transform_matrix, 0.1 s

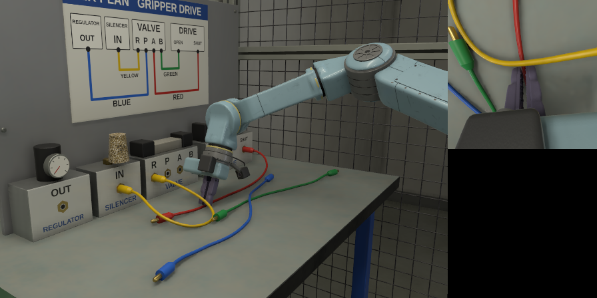R 686 -3 16, 0 41 -91, 100 0 0, 5. Base. Camera 140 681 324, 58 -79 -21, -81 -59 0
matrix: 0.003 1.000 -0.004 0.686 0.911 -0.001 0.413 -0.003 0.413 -0.005 -0.911 0.016; gripper: 0.005
base: 0.000 0.000 0.000

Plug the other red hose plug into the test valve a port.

matrix: 0.027 1.000 0.007 0.686 0.910 -0.027 0.413 -0.010 0.413 -0.005 -0.911 0.016; gripper: 0.006
